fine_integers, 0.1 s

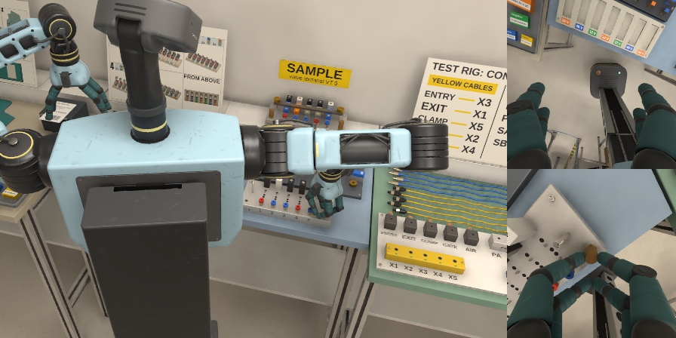R 254 -420 52, 0 0 -100, -86 -51 0, 13, tips 18 -14 131, 19 14 131, -19 8 128, -19 -8 128. L 362 203 341, 0 0 -100, 0 -100 0, 112, tips 19 66 131, 19 -66 131, -19 -66 131, -19 66 131. Base. Camera -620 -89 992, 75 -11 -66, -11 -99 4
25379,-42034,5200,-27266,15604,-12,1270,1848,-1448,13128,1857,1442,13071,-1857,776,12812,-1857,-755,12815,36215,20295,34109,-31397,-4,24,11170,1858,6611,13104,1857,-6612,13102,-1857,-6611,13102,-1857,6614,13101,0,0,0

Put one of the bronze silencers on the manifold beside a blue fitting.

25373,-42086,5333,-27466,15244,7,0,1848,-1248,13028,1857,1242,12971,-1857,728,12800,-1857,-708,12803,36184,20326,34108,-31406,-4,13,11170,1858,6611,13104,1857,-6612,13102,-1857,-6611,13102,-1857,6615,13101,-5,-2,-1
